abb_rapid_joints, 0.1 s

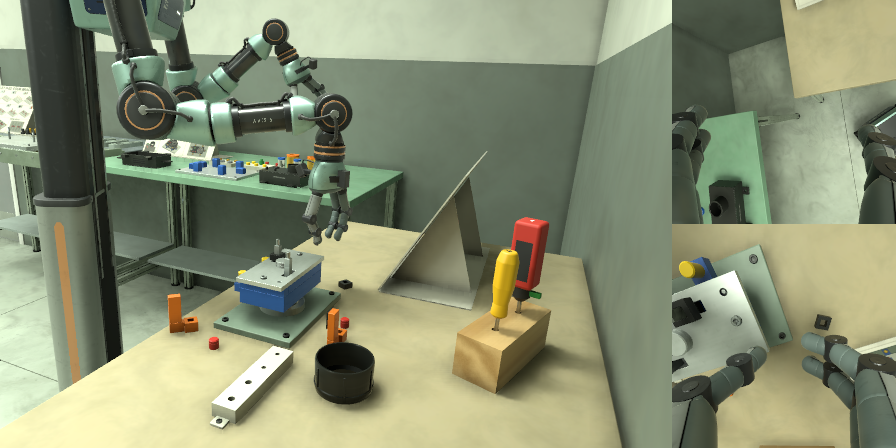R joints 6 7 92 8 -98 -44, 451 -279 131, 0 1 -100, 72 69 0, 30, tips 0 -24 146, 12 23 147, -12 23 147. L joints 1 12 133 11 -105 53, 465 264 338, 47 0 -88, -63 -70 -33, 126, tips 0 76 145, 12 -74 147, -12 -74 147. Torso joints 937. Base. Camera 342 -1181 418, 14 95 -28, 99 -13 5
T_ROB_R: MoveAbsJ [5.9,7.4,91.8,8.0,-97.8,-43.5], vmax, fine, tool0;
T_ROB_R: g_MoveTo 29.9;
T_ROB_R: Set_thumb [0.0,-23.8,145.6];
T_ROB_R: Set_index [11.5,23.0,146.5];
T_ROB_R: Set_middle [-11.5,23.4,146.5];
T_ROB_L: MoveAbsJ [0.6,12.1,133.1,11.1,-104.7,53.3], vmax, fine, tool0;
T_ROB_L: g_MoveTo 126.1;
T_ROB_L: Set_thumb [0.0,75.5,145.5];
T_ROB_L: Set_index [11.5,-74.1,146.5];
T_ROB_L: Set_middle [-11.5,-74.1,146.5];
Set_torso [937.3];
Set_base [0.0,0.0,0.0];

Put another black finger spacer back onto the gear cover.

T_ROB_R: MoveAbsJ [12.2,2.4,77.9,2.4,-90.0,-36.3], vmax, fine, tool0;
T_ROB_R: g_MoveTo 29.6;
T_ROB_R: Set_thumb [0.0,-23.8,145.0];
T_ROB_R: Set_index [11.5,22.7,146.6];
T_ROB_R: Set_middle [-11.5,23.4,146.9];
T_ROB_L: MoveAbsJ [0.4,12.1,133.5,11.1,-104.8,53.4], vmax, fine, tool0;
T_ROB_L: Set_thumb [0.0,75.2,145.4];
